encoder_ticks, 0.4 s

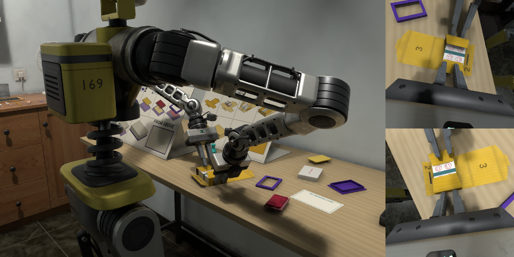R joints 70 45 -116 117 -134 29 16, 331 -55 26, 15 56 -82, 97 -26 0, 16. L joints 74 39 -111 100 -73 38 -61, 364 45 43, -15 -58 -80, -97 25 0, 16. Torso joints 485. Base. Camera -330 -755 461, 60 76 -27, 78 -62 -1
2847,2561,730,3384,519,2379,2235,16,2895,2488,789,3182,1220,2477,1354,16,485,0,0,2048

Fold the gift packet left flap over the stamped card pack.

2845,2556,732,3381,519,2380,2237,16,2895,2487,788,3181,1220,2476,1354,17,485,0,0,2048
